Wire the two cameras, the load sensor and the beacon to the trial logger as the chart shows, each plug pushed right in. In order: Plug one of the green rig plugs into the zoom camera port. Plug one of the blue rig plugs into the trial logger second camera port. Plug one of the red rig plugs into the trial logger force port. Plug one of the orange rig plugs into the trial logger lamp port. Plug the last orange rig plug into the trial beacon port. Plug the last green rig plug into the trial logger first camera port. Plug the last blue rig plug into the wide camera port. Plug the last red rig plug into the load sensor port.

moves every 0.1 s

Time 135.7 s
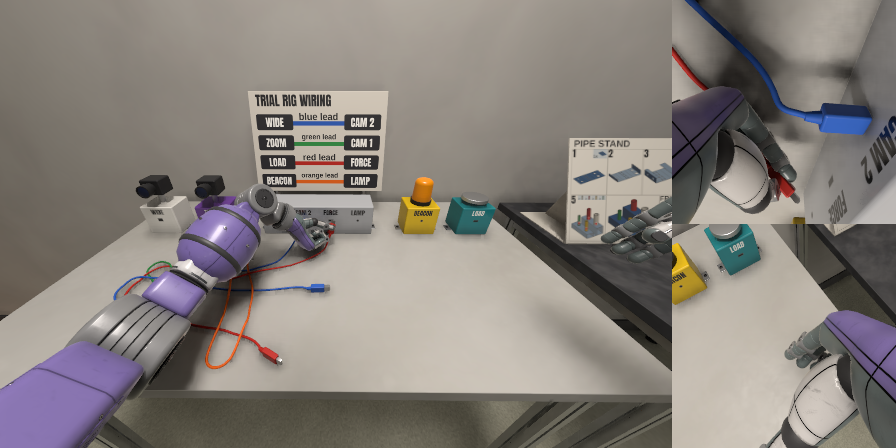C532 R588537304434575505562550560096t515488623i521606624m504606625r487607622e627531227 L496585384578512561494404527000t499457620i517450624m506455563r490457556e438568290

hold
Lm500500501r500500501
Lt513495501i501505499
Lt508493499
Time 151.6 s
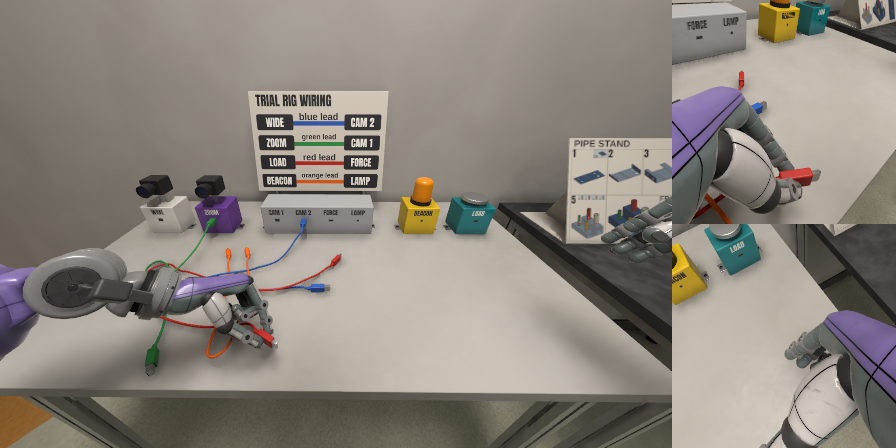C532 R588537304434575505562550560096t515488623i521606624m504606625r487607622e627531227 L472582303556577469452499412000t515464625i516443626m506456565r490458557e379540246

hold
hold
hold
hold
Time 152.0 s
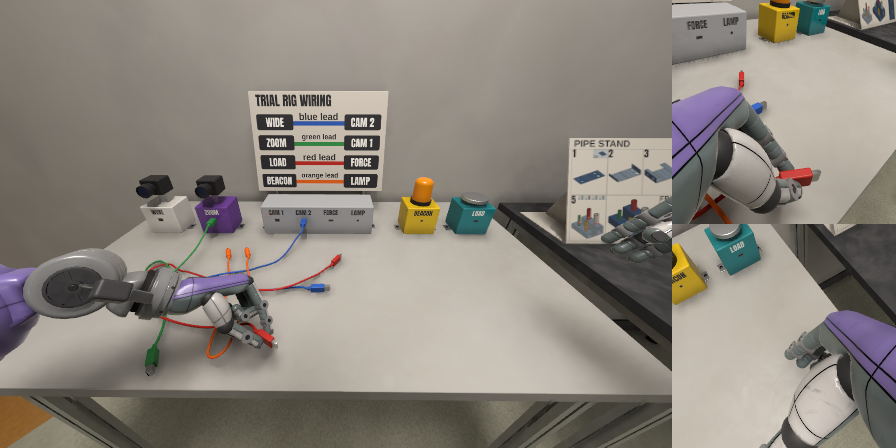C532 R588537304434575505562550560096t515488623i521606624m504606625r487607622e627531227 L472582303556577469452499412000t515464625i516443626m506456565r490458557e379540246

L502497506498495501500t501492497i501509497
L503495512494490503500t502490497i502510496m500499499
L505493517491487504500t502489497m500499498r500499499
L506491520490484505500
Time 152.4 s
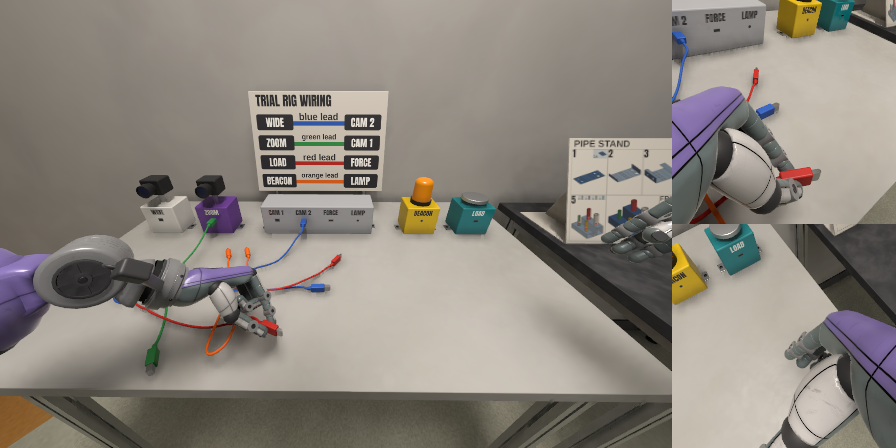C532 R588537304434575505562550560096t515488623i521606624m504606625r487607622e627531227 L473580308557576470463491407000t516464624i516444625m506455564r490458557e380539250

L507490524487481505500r500499499
L507488528485478505500t501489496i502512496m500500499e514489530
L508488529484477504500t501487495i502514495
L508489529484477502500t501484494i502516493
